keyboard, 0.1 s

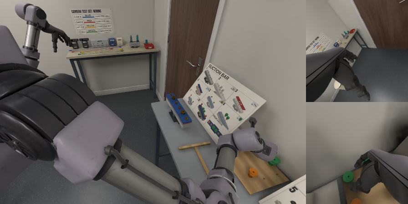R 482 550 387, 25 75 61, 88 8 -46, 30, tips 15 15 124, 23 78 125, 5 43 74, -11 40 66, -27 38 59. L -554 277 896, 0 100 0, -35 0 -94, 96, tips 15 12 123, 26 -105 124, 5 -106 125, -16 -106 122, -40 -102 103. Base. Camera 623, 0 62 79, 100 -1 0

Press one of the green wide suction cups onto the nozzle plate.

R> d1 f1 z2
